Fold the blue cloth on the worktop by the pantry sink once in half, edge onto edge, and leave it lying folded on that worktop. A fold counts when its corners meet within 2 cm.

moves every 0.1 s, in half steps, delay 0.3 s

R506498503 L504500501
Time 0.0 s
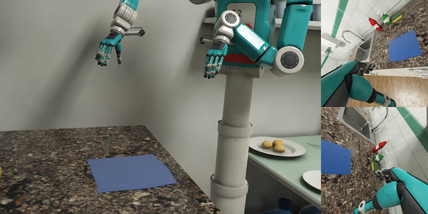C513 R471520489500600500453500412063t510492581i514569582m503570583r492570580l481569568e489453547 L544524474500600501547499588063t510508581i514431582m503430583r492430580l481431568e599514479

hold
Lr500507501l500501501
R504498501 L503498500i501500500m501500500r500528496l501516505
Li502500500r501542478l504536498
Lr502535465l505541479
Lm501500500r501517470l504528469
Lr501504484l501509475
Lr500500496l500500489
Ll500499496
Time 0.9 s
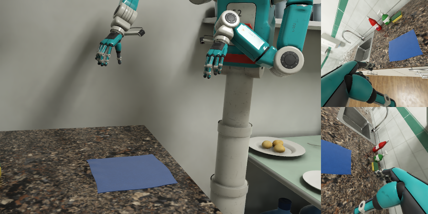C513 R471520489500600500453500412063t510492581i514569582m503570583r492570580l481569568e489454547 L544524474500600501547499588063t510508581i516431582m504430583r493473555l486472560e599514479

Lr500500497l500500497
Rr500493501l500499501 Lr500500498
Ri501500500m501500500r500472496l501484505
Ri502500500r501460481l504464497 Lr500500499
Rm501500500r502465465l505459479
Rm501500500r502482467l504472470
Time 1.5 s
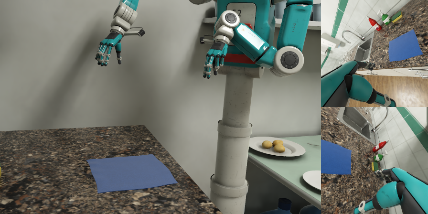C513 R471520489500600500453500412063t510492581i514569582m503570583r492567581l481568568e489454547 L544524474500600501547499588063t510508581i516431582m504430583r493474544l486474539e599514479

Rr501496480l501492475
Rl500500487
Rt500501500i500499500m500499500 Lt500499500i500501500m500501500
R510496499t500514501i500486501m500488500 L497496494500506500500t500486501i500514501m500512500
R517492495 L489490483500512500500
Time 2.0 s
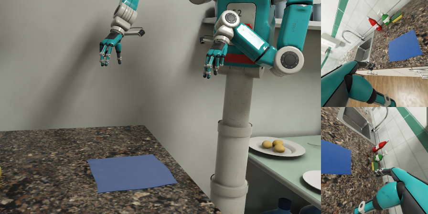C513 R471520489500600500453500412063t510492581i516569582m504570583r494527544l486526543e489454547 L544524474500600501547499588063t510508581i516431582m504430583r493474544l486475539e599514479

R527488488t500513500i500488500m500488500 L481486469500520500500t500487500i500512500m500512500
R533484482500498500500t500510500i500491500m500488500 L475482457499528501500t500490500i500509500m500512500
R538482479t500508499i500497499m500494499 L471480453499532501500t500492500i500503500m500506500
R541482479500498500500t502526493i499486497m500486496r500500498l500500498 L468476450500536500500t502474493i499514497m500514496r500500499l500499499
R543480478499498501500t500509499i499495499m500496499r500500499l500500499 L465476447500536500500t500491499i499505499m500504499r500499500l501500500
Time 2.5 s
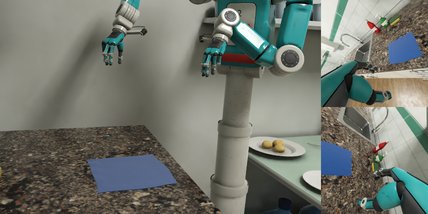C513 R474519487500600500453500412040t510506582i516555583m504557583r494527544l486526540e489455547 L540522469501600501556499583040t510494582i516445583m504443583r493474544l486475539e597512474

R541480477t502522492i499488497m500489497r500500499l500500499 L465476447499536501500t502478492i499513497m499512497r500499499l500500499e484464443
R540480478500498500500t499488503i500505501m500504502r500500501l500500501 L467476449499536501500t499512502i500495501m500496502r500500501l500500501e488452431
R540480481 L467476449500536500500e488448433
R541480479500498500500i501507502 L465476447501536501500t499516504e482452453
R543480478 L465476447501536501500
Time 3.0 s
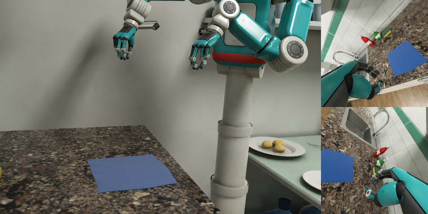C513 R484514480500600500454500411005t511528578i515542581m504544580r494527542l486526538e490467549 L531516456500600500579500561005t511472578i515458581m504457581r493473543l486474539e593504461

R541482477500498500500 L465476447499536501500
R541482477500498500500 L467476449499536501500
R538482479 L468476450500534500500
R536482482500498500500 L472478454500530500500
R530484485 L479482464499524501500
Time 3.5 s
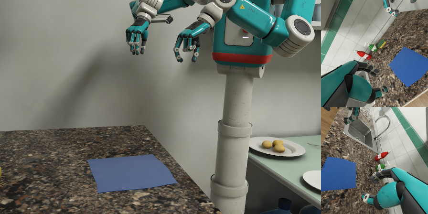C513 R494510474500600500456500410027t510512582i516549583m504549582r494527543l486526539e491481542 L521510442500600500595500532027t510487582i515450582m504451583r493474544l486474540e587492452

R524488488 L485486473499520501500
R517492495 L490490484499512501500
R510496499
L504498501500502500500
hold
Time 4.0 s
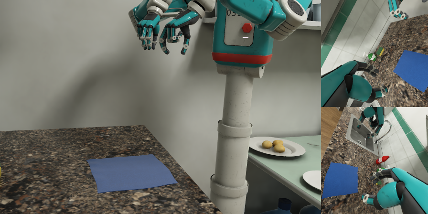C513 R501506470500600500457500410027t510512582i516549583m504549582r494527543l486526539e492486535 L514506432500600500600500509027t510488582i515450582m504451583r493474544l486474540e580483450

hold
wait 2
L507498504
R506498503 L510498504
hold
hold
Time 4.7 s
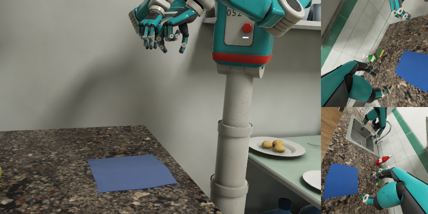C513 R501506469500600500457500410027t510512582i516549583m504549582r494527543l486526539e492486534 L513506431500600500600500508027t510488582i515450582m504451583r493474544l486474540e580483450

hold
hold
Re494490500
Re487476501
Re484468501
hold
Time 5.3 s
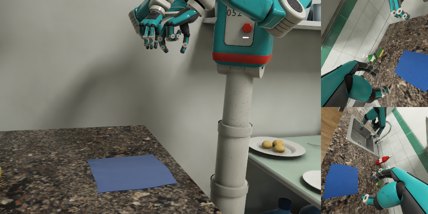C513 R501506469500600500457500410027t510512582i516549583m504549582r494527543l486526539e492486534 L514506431500600500600500508027t510488582i515450582m504451583r493474544l486474540e581483450

hold
hold
R504502501 L504500501
R504508501e500508500 L504506501e496504501
R503516503e500518497 L506516503e494516503
